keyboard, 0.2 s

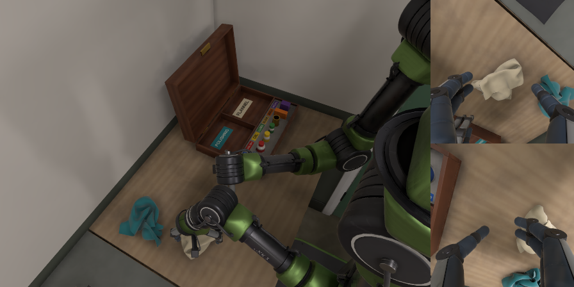R 11 889 500, 0 100 0, 5 0 -100, 42, tips 0 -31 145, 12 29 146, -12 29 147. L -80 849 315, 3 100 6, -100 3 -1, 100, tips 0 59 145, 12 -58 147, -12 -58 147. Base. Camera 983, -3 79 61, 100 3 0

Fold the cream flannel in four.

R> f2 w1 k3 e2 j1 z27 thumb 0 -10 0 index 0 9 0 middle 0 10 0 L> x1
